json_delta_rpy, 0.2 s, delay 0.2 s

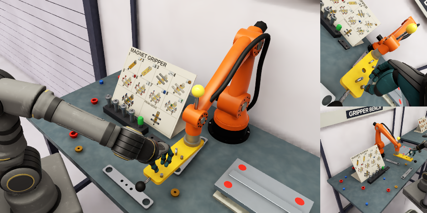R 414 -169 187, 7 -2 -100, 96 27 6, 18, tips 13 24 105, 18 54 105, 3 55 105. Base. Camera 146 -597 782, 42 68 -60, 86 -52 1

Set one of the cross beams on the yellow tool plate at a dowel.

{}
